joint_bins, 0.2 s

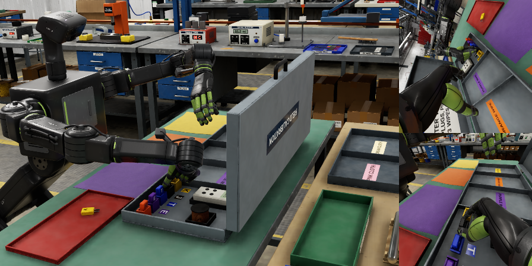R joints 88 18 -94 37 -39 104 126, 501 -118 55, -61 -1 -79, -1 100 0, 10, tips 15 29 124, 17 63 125, 7 45 63, -10 42 56, -22 42 51. L joints 100 47 -78 97 106 -65 -46, 525 131 182, 41 1 -91, -2 100 1, 90, tips 15 6 124, 21 -99 126, 4 -100 126, -13 -100 122, -28 -100 105. Torso joints 292. Base. Camera 1184 -1250 679, -42 84 -34, 90 44 -5

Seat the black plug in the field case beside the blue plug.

128 128 128 128 128 128 128 0 127 116 131 127 140 132 128 128 128 128 128 128 128 128 128 128 128 128 128 128 128 128 240 128 128 128 128 128 128 128 128 128 128 128 128 128 128 128 128 128 128 128
